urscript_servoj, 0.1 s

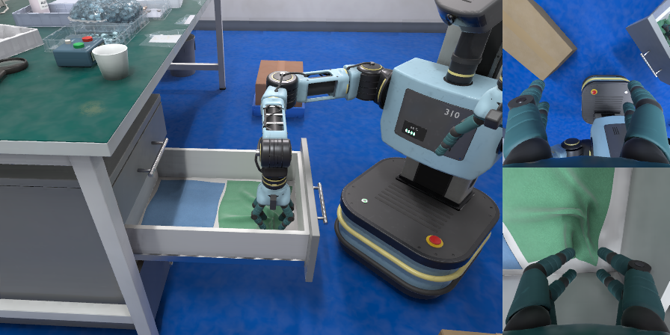R joints 90 37 -93 83 90 -87 -86, 537 -174 383, 0 0 -100, -68 73 0, 30, tips 18 -23 131, 19 24 131, -19 23 131, -19 -23 131. L joints 143 42 -102 93 -49 111 -35, 386 182 699, 0 0 -100, 0 -100 0, 112, tips 19 66 131, 19 -66 131, -19 -66 131, -19 66 131. Torso joints 133. Camera 1017 280 1059, -53 -59 -60, -74 67 0
servoj([1.5700, 0.6378, -1.6180, 1.4566, 1.5751, -1.5191, -1.5065]) # right
rq_move(186) # right
set_thumb([0.018, -0.023, 0.131]) # right
set_index([0.019, 0.024, 0.131]) # right
set_middle([-0.019, 0.023, 0.131]) # right
set_ring([-0.019, -0.023, 0.131]) # right
servoj([2.4947, 0.7292, -1.7827, 1.6311, -0.8500, 1.9357, -0.6059]) # left
rq_move(0) # left
set_thumb([0.019, 0.066, 0.131]) # left
set_index([0.019, -0.066, 0.131]) # left
set_middle([-0.019, -0.066, 0.131]) # left
set_ring([-0.019, 0.066, 0.131]) # left
set_torso([0.133])

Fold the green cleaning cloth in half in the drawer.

servoj([1.5102, 0.5982, -1.6534, 1.4275, 1.5288, -1.4442, -1.4701]) # right
set_middle([-0.019, 0.024, 0.131]) # right
servoj([2.4954, 0.7277, -1.7822, 1.6285, -0.8491, 1.9373, -0.6064]) # left
